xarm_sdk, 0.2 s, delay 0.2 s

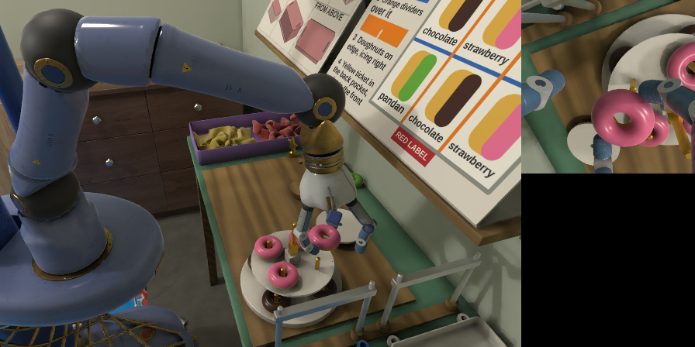R 594 -39 163, 19 -8 -98, -88 43 -20, 67, tips 0 -48 146, 29 21 147, -39 16 148. Base. Camera 515 -483 619, -8 80 -59, 99 10 0
arm.set_servo_cartesian([594.3, -38.7, 162.6, -168.2, 0.7, -116.1])
arm.set_gripper_position(403)
arm.move_thumb(0.0, -48.0, 146.3)
arm.move_index(28.7, 20.7, 147.1)
arm.move_middle(-38.7, 15.7, 148.0)
base.move(0.0, 0.0, 0.0)

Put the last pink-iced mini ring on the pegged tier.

arm.set_servo_cartesian([593.1, -42.5, 148.0, -167.8, 0.2, -113.7])
arm.set_gripper_position(313)
arm.move_thumb(0.0, -47.3, 146.2)
arm.move_index(15.0, 17.6, 143.5)
arm.move_middle(-26.9, 15.6, 146.4)
